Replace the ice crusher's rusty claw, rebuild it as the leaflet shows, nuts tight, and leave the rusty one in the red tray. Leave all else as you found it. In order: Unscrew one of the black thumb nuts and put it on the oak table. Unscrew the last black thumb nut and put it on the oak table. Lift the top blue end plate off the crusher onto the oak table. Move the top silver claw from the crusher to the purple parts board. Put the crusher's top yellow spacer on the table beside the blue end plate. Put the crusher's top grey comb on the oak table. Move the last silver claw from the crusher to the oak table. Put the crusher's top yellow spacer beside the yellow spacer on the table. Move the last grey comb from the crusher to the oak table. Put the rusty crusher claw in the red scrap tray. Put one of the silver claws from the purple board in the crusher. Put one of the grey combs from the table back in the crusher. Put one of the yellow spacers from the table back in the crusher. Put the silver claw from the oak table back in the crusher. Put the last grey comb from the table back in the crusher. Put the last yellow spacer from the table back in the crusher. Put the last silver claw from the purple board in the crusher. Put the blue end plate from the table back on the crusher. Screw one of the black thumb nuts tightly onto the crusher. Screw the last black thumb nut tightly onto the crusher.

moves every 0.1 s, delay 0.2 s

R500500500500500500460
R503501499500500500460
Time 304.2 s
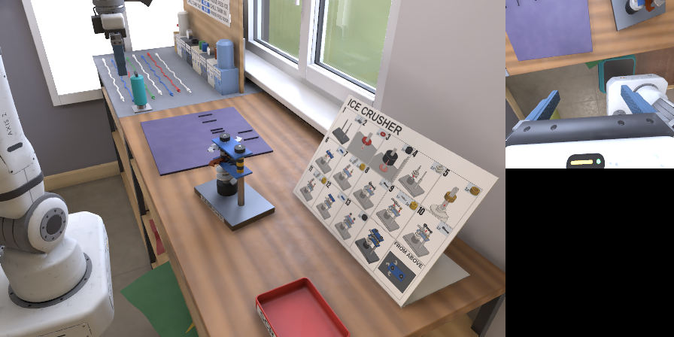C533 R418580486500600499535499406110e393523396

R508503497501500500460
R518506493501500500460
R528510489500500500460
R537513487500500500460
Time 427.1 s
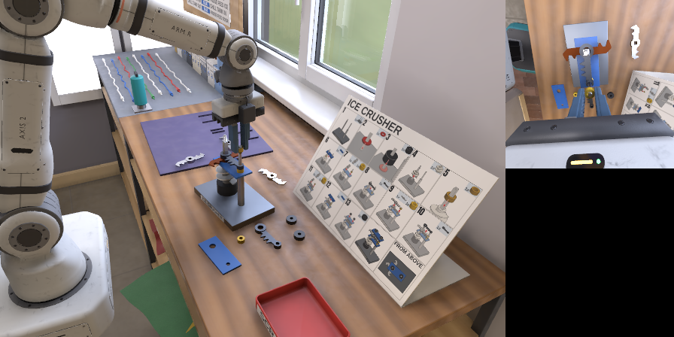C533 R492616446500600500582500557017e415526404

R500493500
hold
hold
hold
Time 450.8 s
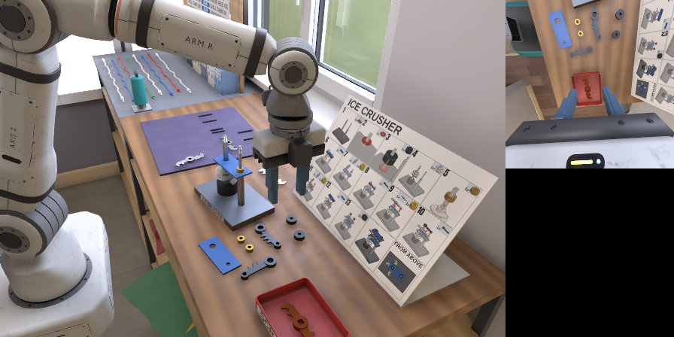C533 R515606388500600499591500542043e423528390

R486501554
R486500554
R485500554
R485500554
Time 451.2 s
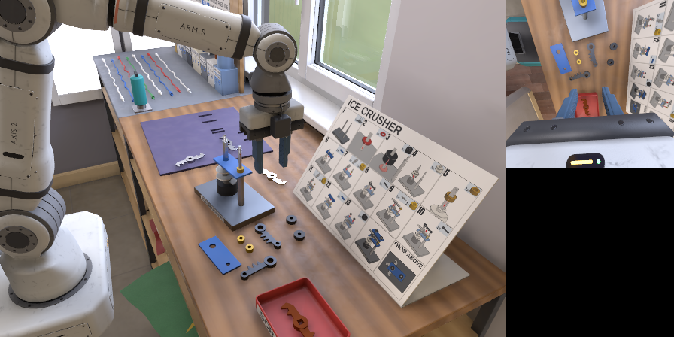C533 R508606411500600499591500541043e419526395

R486500554
R486500554
R486500554501501500500
R486500554
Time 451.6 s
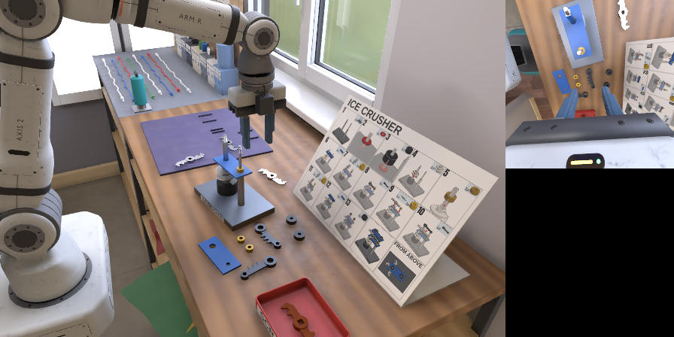C533 R502606435500600499591500541043e417526401

R486500554
R486500554
R486500554
R486500554
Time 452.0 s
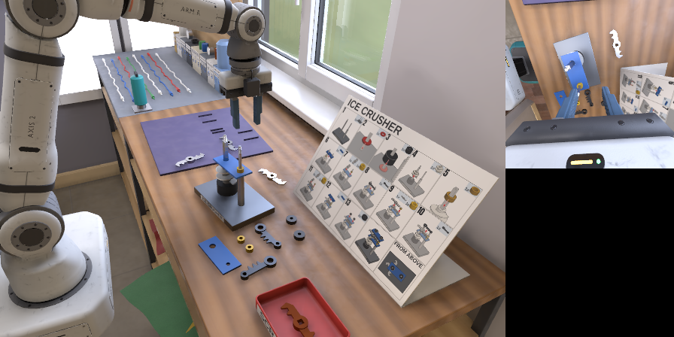C533 R496606459500600499591500540043e418528408

R486500554501500501500
R486500554
R486500554501501500500
R485500554
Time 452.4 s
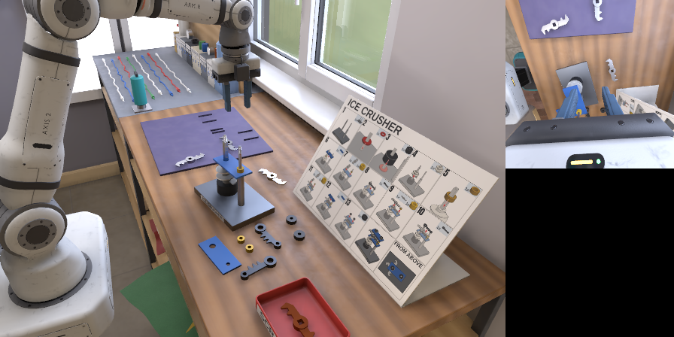C533 R490606483500600499591500540043e421531418

R485500554
R486502552
R487506550
R489514544
